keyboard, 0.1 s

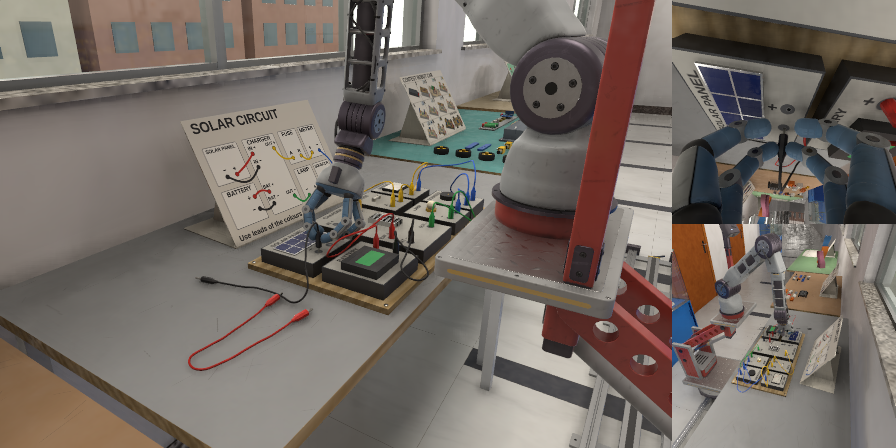R -26 384 886, -31 86 -41, 90 12 -43, 22, tips 18 -20 131, 18 18 128, -18 9 144, -18 -14 145. Base. Camera 451, 0 37 93, 100 1 0

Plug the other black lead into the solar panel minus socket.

> f1
